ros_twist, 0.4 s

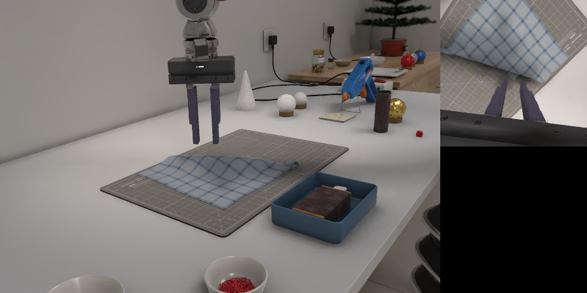R 724 -161 53, 0 0 -100, 98 -21 1, 30. Camera 770 669 314, -9 -94 -32, -99 11 -5

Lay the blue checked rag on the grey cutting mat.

twist: {linear: {x: -0.001, y: 0.005, z: -0.021}, angular: {x: 0.00, y: 0.00, z: 0.00}}
gripper: {position: 0.024}
